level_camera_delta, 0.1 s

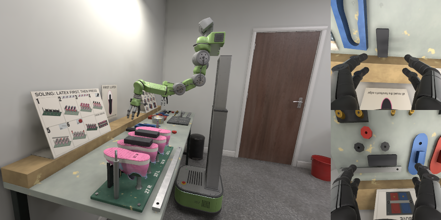R 3 289 1991, 0 100 0, -26 0 -97, 126, tips 19 -74 146, 18 74 147, -18 74 147, -18 -74 147. L -246 285 1194, -20 98 4, -21 0 -98, 83, tips 18 49 146, 18 -49 146, -18 -49 146, -18 50 146. Base. Camera 1219, 1 18 98, 100 -5 0

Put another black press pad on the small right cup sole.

R500499498500500500500t500500500i500500501m500500501r500500501 L500501498500500500501t500500500i500500500m500500500r500500500 B500485500
